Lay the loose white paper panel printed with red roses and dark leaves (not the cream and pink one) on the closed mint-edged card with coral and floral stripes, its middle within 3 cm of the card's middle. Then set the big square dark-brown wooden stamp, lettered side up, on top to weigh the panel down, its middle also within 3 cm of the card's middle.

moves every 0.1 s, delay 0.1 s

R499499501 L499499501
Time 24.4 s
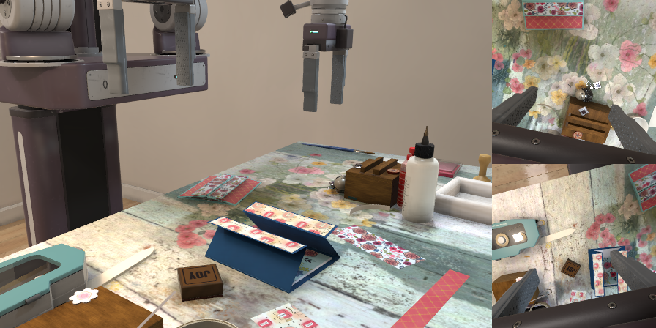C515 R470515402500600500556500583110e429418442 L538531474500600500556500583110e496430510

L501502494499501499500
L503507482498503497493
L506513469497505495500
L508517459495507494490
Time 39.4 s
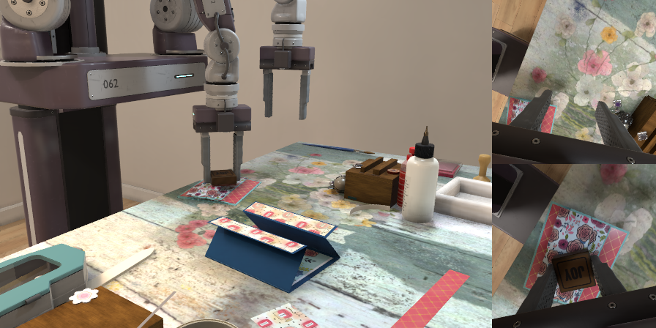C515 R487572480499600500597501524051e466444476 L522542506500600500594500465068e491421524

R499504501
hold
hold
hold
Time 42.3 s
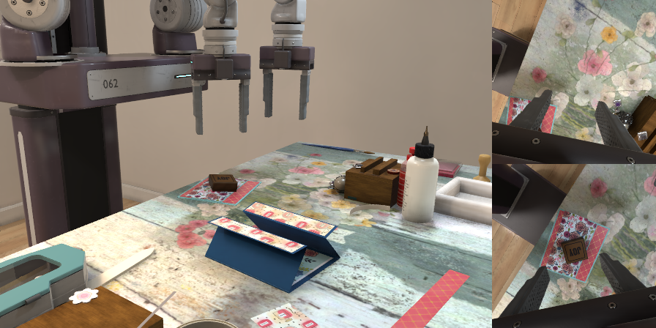C515 R487545480500600500597500524078e450426473 L522542506500600500594500465068e491421524

done
